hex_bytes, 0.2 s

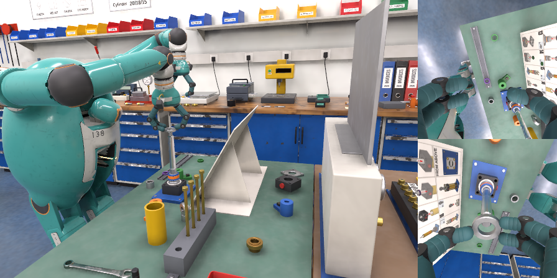R -138 225 954, 2 98 20, -100 0 7, 31, tips 0 -26 129, 12 22 131, -12 21 131. L -121 150 1234, 0 100 0, 82 0 -58, 48, tips 0 33 129, 12 -32 131, -12 -32 131. Base. Camera 457, -1 26 96, 100 4 0

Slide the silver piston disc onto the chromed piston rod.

80B807839800800800DF68008008008008008008008008008008008008008008009D4800800800800800800800800800800800800
